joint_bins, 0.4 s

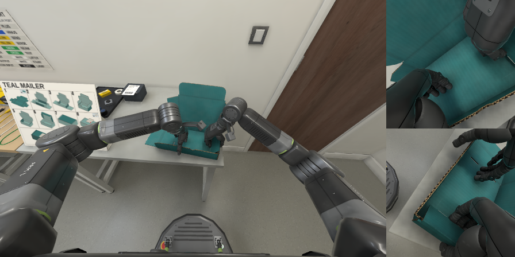R joints 55 29 -53 99 65 -92 -25, 443 -108 871, -3 -33 -94, 18 93 -33, 20, tips 15 29 123, 21 64 124, 5 63 124, -12 68 121, -28 71 109. L joints 72 29 -78 108 55 -89 65, 429 55 887, -29 6 -96, -94 17 29, 78, tips 15 0 125, 21 -93 125, 4 -94 125, -13 -94 122, -28 -95 107. Torso joints 295. Base. Camera 91 0 1384, 67 1 -75, 1 -100 0

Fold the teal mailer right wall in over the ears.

128 128 128 128 128 128 128 13 128 128 128 128 128 128 128 128 128 128 128 128 128 128 128 126 126 126 121 125 134 121 180 128 128 128 128 128 128 128 128 128 128 128 128 128 128 128 128 128 128 128
